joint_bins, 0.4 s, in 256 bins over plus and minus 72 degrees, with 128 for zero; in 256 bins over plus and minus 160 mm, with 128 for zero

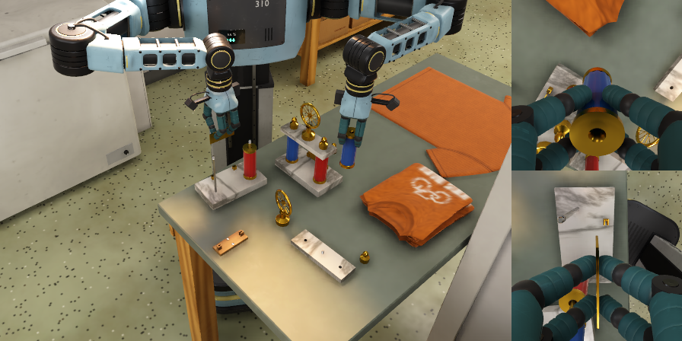R joints 97 40 -100 138 -91 83 71, 290 -89 185, 1 0 -100, -89 -45 -1, 0, tips 19 -5 130, 19 7 130, -19 7 130, -19 -5 131. L joints 98 60 -94 121 -86 90 36, 406 208 221, 0 0 -100, 91 -42 0, 7, tips 19 12 130, 19 -12 130, -19 -12 130, -19 12 130. Torso joints 753. Base. Camera 1320 -154 985, -73 11 -67, 15 99 0

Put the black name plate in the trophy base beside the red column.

113 123 112 121 102 119 131 0 128 127 129 128 128 128 128 128 128 128 128 128 128 128 128 128 128 128 128 0 128 128 128 128 128 129 128 128 128 128 128 128 128 128 128 128
